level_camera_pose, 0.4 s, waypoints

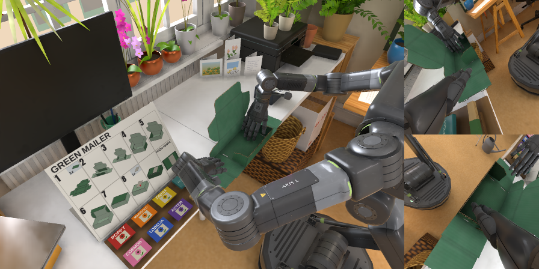R 261 830 940, 29 87 39, -54 49 -69, 30, tips 56 104 74, 27 143 97, 4 153 101, -18 145 97, -40 123 85. L 4 854 623, -1 100 -1, -54 -1 -84, 29, tips 56 -104 74, 26 -143 97, 4 -153 102, -18 -145 97, -40 -123 85. Base. Camera 1609, -1 69 72, 100 2 0
R565707485529587539446549431030t500500500i500500500m500500500r500500500l500500500 L501713406499600499446499416029t500500500i500500500m500500500r500500500l500500500 B500500500

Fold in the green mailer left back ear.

R566709486533585542448553433014t501500500m499489510r499500500 L498713406499600498448498415029
